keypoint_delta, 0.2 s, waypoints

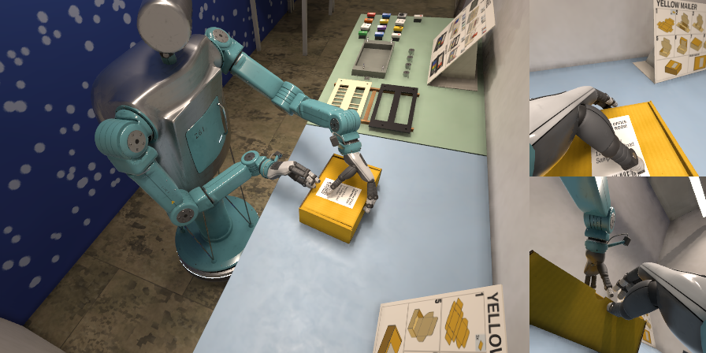R 60 734 594, 76 42 -49, 27 -89 -36, 24, tips 15 38 124, 21 82 128, 5 72 126. L 163 728 522, -45 75 -50, -87 -22 44, 96, tips 15 13 123, 21 -106 124, 4 -102 126. Base. Camera 1590, -8 75 65, 99 11 0

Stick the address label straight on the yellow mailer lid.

R501500499501496499498504502t500501500i500500500m500498500 L515511514494484482494480478t500500500i500499500m499500501 B499500500
